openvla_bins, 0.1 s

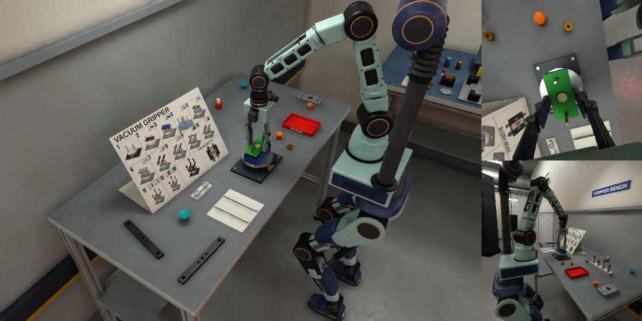R 65 -67 1442, 0 76 65, 84 35 -41, 55. Base. Camera 1857, 0 -76 -65

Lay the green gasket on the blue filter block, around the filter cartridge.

128 130 130 128 128 128 84 128 128 128
